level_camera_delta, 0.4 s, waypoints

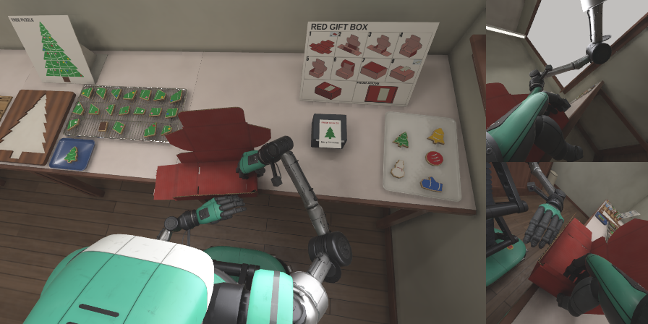R -76 917 321, 2 100 -1, -100 2 -2, 30, tips 16 25 124, 21 70 125, 4 70 124, -12 68 121, -28 70 109. L -143 947 191, 74 64 22, -62 77 -18, 80, tips 15 0 124, 21 -94 125, 4 -94 125, -12 -95 122, -27 -94 107. Base. Camera 1764, -11 92 38, 99 12 0

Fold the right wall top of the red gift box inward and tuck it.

R501510501500500500499t500503500i500500500m500501501r500502500l500500500 L500500500t500499500i500500500m500500500r500500500l499498499 B500500500
